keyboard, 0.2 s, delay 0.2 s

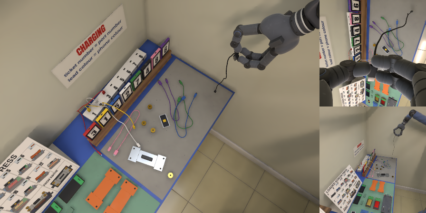R 258 563 396, -48 87 14, 71 48 -52, 3, tips 0 -15 159, 15 7 158, -15 16 162. Base. Camera 1880, 1 94 35, 100 -1 0

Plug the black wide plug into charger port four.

> x3
